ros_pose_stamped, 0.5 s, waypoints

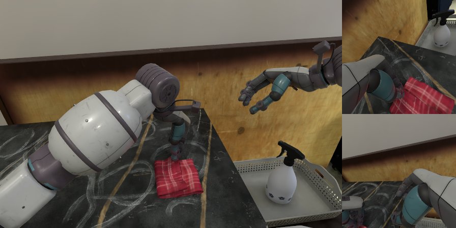R 690 -104 931, 1 71 -71, 100 -1 0, 46, tips 21 25 153, 30 92 154, 6 91 154. L 655 130 795, -23 13 -97, -84 48 26, 0, tips 22 -48 154, 25 -65 155, 9 -54 81. Camera 159 195 1228, 86 -9 -50, -12 -99 -3
right_pose: {position: {x: 0.6899, y: -0.1037, z: 0.9306}, orientation: {x: -0.656, y: -0.650, z: -0.272, w: 0.270}}
right_gripper: {position: 0.0458}
right_thumb: {thumb_x: 0.0210, thumb_y: 0.0252, thumb_z: 0.1529}
right_index: {index_x: 0.0297, index_y: 0.0916, index_z: 0.1543}
right_middle: {middle_x: 0.0060, middle_y: 0.0912, middle_z: 0.1544}
left_pose: {position: {x: 0.6551, y: 0.1303, z: 0.7951}, orientation: {x: 0.498, y: -0.857, z: -0.113, w: 0.067}}
left_gripper: {position: 0.0000}
left_thumb: {thumb_x: 0.0216, thumb_y: -0.0476, thumb_z: 0.1545}
left_index: {index_x: 0.0253, index_y: -0.0654, index_z: 0.1553}
left_middle: {middle_x: 0.0089, middle_y: -0.0543, middle_z: 0.0807}

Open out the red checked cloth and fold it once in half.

right_pose: {position: {x: 0.6897, y: -0.1038, z: 0.9307}, orientation: {x: -0.656, y: -0.650, z: -0.272, w: 0.270}}
right_gripper: {position: 0.0464}
right_thumb: {thumb_x: 0.0210, thumb_y: 0.0249, thumb_z: 0.1529}
right_index: {index_x: 0.0302, index_y: 0.0908, index_z: 0.1544}
right_middle: {middle_x: 0.0060, middle_y: 0.0916, middle_z: 0.1540}
left_pose: {position: {x: 0.6525, y: 0.1390, z: 0.8305}, orientation: {x: 0.498, y: -0.857, z: -0.113, w: 0.068}}
left_thumb: {thumb_x: 0.0229, thumb_y: -0.0664, thumb_z: 0.1483}
left_index: {index_x: 0.0277, index_y: -0.0498, index_z: 0.1498}
left_middle: {middle_x: 0.0088, middle_y: -0.0557, middle_z: 0.0787}
